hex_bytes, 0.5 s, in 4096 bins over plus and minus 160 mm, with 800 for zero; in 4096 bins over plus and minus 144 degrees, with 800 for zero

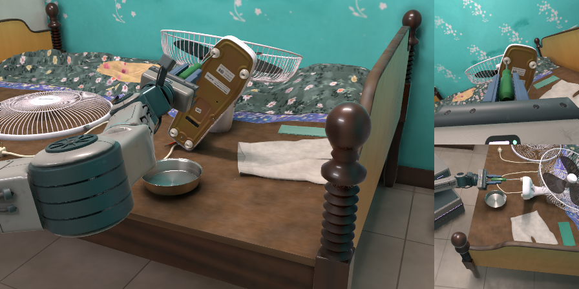R -64 248 1003, 43 -14 89, 87 33 -36, 23. Camera 1007, -1 39 92, 100 2 0

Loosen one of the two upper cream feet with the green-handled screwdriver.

80C7D1804805800491FFF
